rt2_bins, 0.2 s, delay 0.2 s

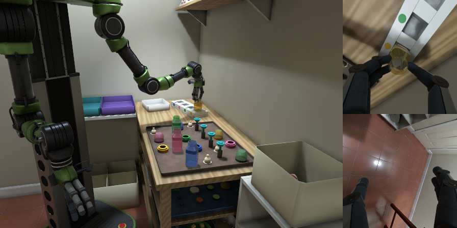R 471 -319 856, 66 -17 -73, 71 -18 68, 126, tips 0 -75 146, 12 74 147, -12 74 147. L 304 791 922, 1 -1 -100, 7 100 -1, 29, tips 0 22 145, 12 -24 146, -12 -24 146. Base. Camera 994 -642 1350, -51 80 -32, 84 54 0

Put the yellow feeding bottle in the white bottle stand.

0 128 128 128 128 128 128 0 128 128 128 128 128 128 128 128 128 129 128 126 128 128 128 226 128 128 128 128 128 128 128 128 128 128 128 128
